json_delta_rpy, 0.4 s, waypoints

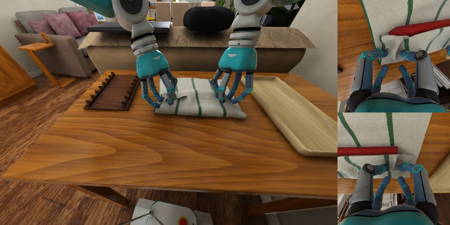R 447 -106 781, -25 -3 -97, -60 -78 18, 31, tips 0 -22 123, 22 0 122, 0 22 123, -22 0 123. L 411 71 775, -22 -36 -91, 76 -64 7, 40, tips 0 27 123, 27 0 123, 0 -27 123, -26 0 123. Base. Head 10 45. Camera 158 14 981, 70 12 -71, 17 -98 0

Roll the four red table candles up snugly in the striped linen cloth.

{"right": {"position": {"x": 7.0, "y": 0.9, "z": -1.6}, "rotation": {"roll": 0.0, "pitch": 0.8, "yaw": -0.1}, "grip": 0.04, "thumb": {"thumb_x": 0.0, "thumb_y": 10.5, "thumb_z": -3.7}, "index": {"index_x": -14.1, "index_y": 0.0, "index_z": -5.4}, "middle": {"middle_x": 0.0, "middle_y": -14.3, "middle_z": -5.4}, "ring": {"ring_x": 14.3, "ring_y": 0.0, "ring_z": -5.4}}, "left": {"position": {"x": 7.6, "y": 0.3, "z": 0.2}, "rotation": {"roll": 0.0, "pitch": 0.0, "yaw": -0.1}, "grip": 0.13, "thumb": {"thumb_x": 0.0, "thumb_y": -10.8, "thumb_z": 0.5}, "index": {"index_x": -10.7, "index_y": 0.0, "index_z": 0.2}, "middle": {"middle_x": 0.0, "middle_y": 10.9, "middle_z": 0.2}, "ring": {"ring_x": 10.9, "ring_y": 0.0, "ring_z": 0.2}}, "base": {"forward": 0.4, "left": 0.0, "turn_left": 0.0}, "head": {"pan": -0.4, "tilt": -0.1}}
